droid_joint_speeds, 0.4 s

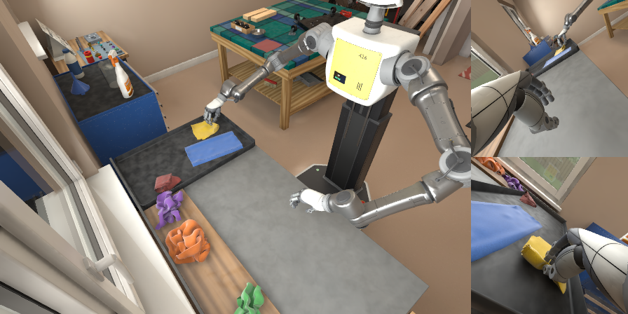R joints -10 53 -7 97 39 -27 15, 541 -571 33, 28 0 -96, 96 1 28, 1, tips 18 44 133, 24 61 135, 7 62 135, -11 58 131. L joints 50 65 -83 86 -28 31 83, 590 216 100, 7 -25 -96, -26 93 -26, 35, tips 14 -25 134, 24 -76 135, 6 -77 135, -11 -77 132. Torso joints 791. Base. Camera 1134 607 1061, -37 -59 -72, -81 59 -7

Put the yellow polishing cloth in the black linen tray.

[-0.02, 0.00, 0.01, 0.03, -0.01, -0.01, 0.01, 0.89, -0.005, -0.041, 0.008, 0.004, 0.031, 0.004, 0.000, 0.025, 0.002, 0.000, 0.025, 0.001, 0.00, 0.00, 0.00, 0.00, 0.00, 0.00, 0.00, 0.66, 0.000, 0.000, 0.000, 0.000, 0.000, 0.000, 0.000, 0.000, 0.000, 0.000, 0.000, 0.000, 0.000, 0.000, 0.000, 0.000]
